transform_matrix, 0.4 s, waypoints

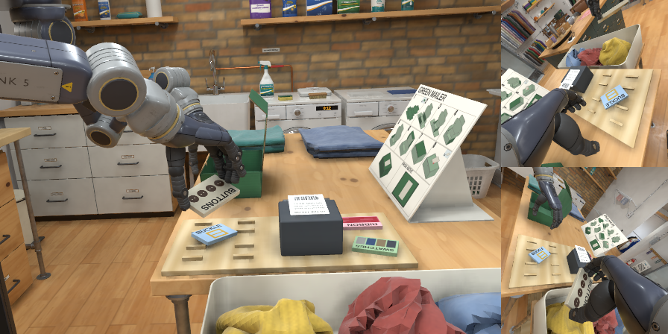R 417 -256 1064, 13 14 -98, 70 68 19, 77, tips 15 1 125, 21 96 125, 4 91 125, -12 88 121, -27 90 109. L 430 74 992, 1 -4 -100, -69 73 -3, 75, tips 15 -2 124, 21 -92 125, 4 -91 126, -12 -92 121, -28 -94 108. Base. Camera 413 -914 1283, 11 95 -28, 99 -13 -5
right matrix: -0.698 0.703 0.134 0.417 0.716 0.685 0.136 -0.256 0.004 0.191 -0.982 1.064; gripper: 0.077; thumb: 0.015 0.001 0.125; index: 0.021 0.096 0.125; middle: 0.004 0.091 0.125; ring: -0.012 0.088 0.121; little: -0.027 0.090 0.109
left matrix: -0.727 -0.686 0.007 0.430 -0.686 0.727 -0.038 0.074 0.021 -0.032 -0.999 0.992; gripper: 0.075; thumb: 0.015 -0.002 0.124; index: 0.021 -0.092 0.125; middle: 0.004 -0.091 0.126; ring: -0.012 -0.092 0.121; little: -0.028 -0.094 0.108
base: 0.000 0.000 0.000

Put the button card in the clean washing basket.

right matrix: -0.558 0.809 0.185 0.392 0.830 0.541 0.136 -0.299 0.010 0.229 -0.973 1.084; gripper: 0.063; thumb: 0.016 0.018 0.125; index: 0.021 0.082 0.126; middle: 0.005 0.090 0.125; little: -0.028 0.090 0.109
left matrix: -0.773 -0.632 -0.054 0.442 -0.633 0.774 -0.007 -0.010 0.046 0.029 -0.999 0.957; thumb: 0.015 -0.001 0.124; ring: -0.012 -0.092 0.122; little: -0.027 -0.093 0.108
